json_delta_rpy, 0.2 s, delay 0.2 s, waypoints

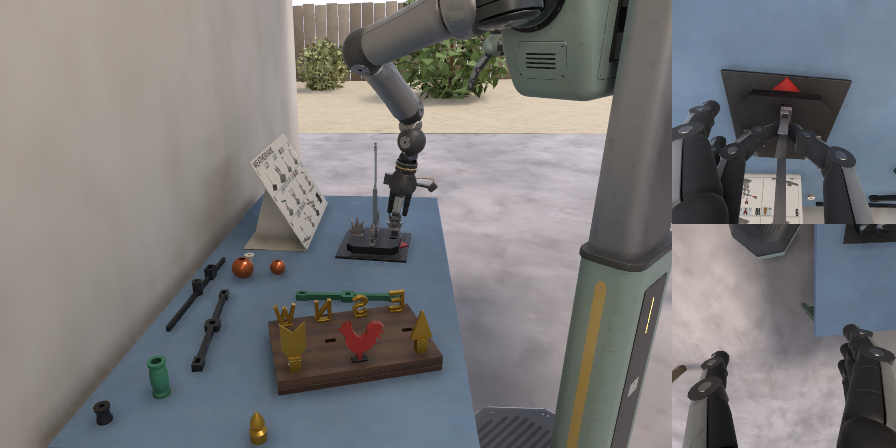R 460 -372 433, 0 0 -100, 76 65 0, 126, tips 0 -75 145, 23 74 147, 0 74 147, -23 74 147. L 487 39 88, 14 10 -99, -61 79 0, 3, tips 0 11 144, 23 -78 144, 0 -10 146, -23 -78 145. Base. Camera -440 1050 609, 71 -60 -36, -65 -76 -2

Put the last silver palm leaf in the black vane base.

{"right": {"position": {"x": -0.3, "y": 0.7, "z": 0.5}}, "left": {"position": {"x": 0.1, "y": 0.7, "z": 0.1}, "grip": 0.00, "thumb": {"thumb_x": 0.0, "thumb_y": -21.4, "thumb_z": -11.9}, "index": {"index_x": 0.0, "index_y": 1.0, "index_z": 1.0}, "middle": {"middle_x": 0.0, "middle_y": 35.0, "middle_z": -23.0}, "ring": {"ring_x": 0.0, "ring_y": 0.3, "ring_z": 0.1}}, "base": {"forward": 0.4, "left": -0.1, "turn_left": 0.0}}
